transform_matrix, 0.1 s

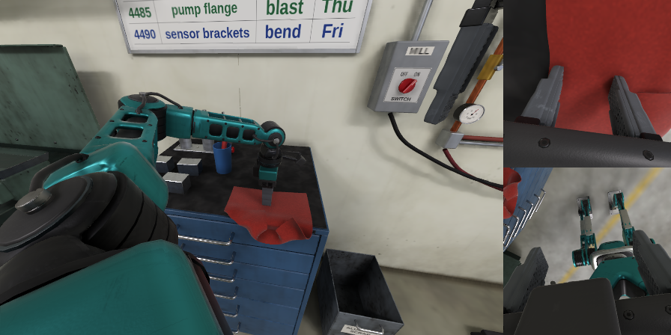R 340 66 359, 0 0 -100, 0 -100 0, 94. L 405 430 14, 1 1 -100, -72 -70 -1, 50. Camera 91 73 402, 49 70 -51, 82 -57 0
right matrix: 1.000 0.000 0.001 0.340 0.000 -1.000 0.003 0.066 0.001 -0.003 -1.000 0.359; gripper: 0.094
left matrix: 0.698 -0.717 0.008 0.405 -0.717 -0.697 0.009 0.430 -0.001 -0.012 -1.000 0.014; gripper: 0.050

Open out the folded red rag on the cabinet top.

right matrix: 1.000 0.001 0.000 0.340 0.001 -1.000 0.002 0.066 0.000 -0.002 -1.000 0.359
left matrix: 0.688 -0.726 0.009 0.389 -0.726 -0.687 0.009 0.416 0.000 -0.013 -1.000 0.011
